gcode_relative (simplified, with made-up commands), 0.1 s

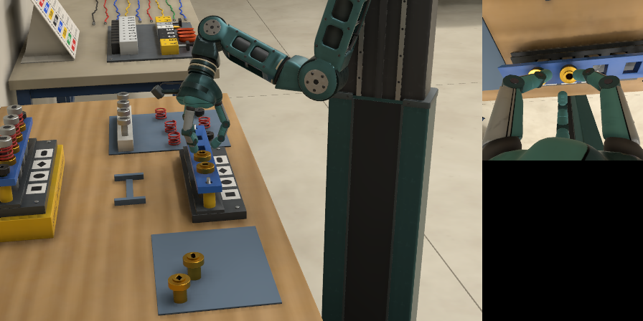R 139 -349 971, 1 -1 -100, -100 7 -1, 41, tips 0 -29 153, 25 14 153, -26 15 153. Base. Camera 1592 364 1627, -84 -36 -40, -38 92 -1

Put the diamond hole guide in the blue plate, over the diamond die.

G91 G1 X25.0 Y9.2 Z2.4 A-0.1 B0.0 C-0.5 S57.8
M100 (thumb) 0.0 -1.5 0.0
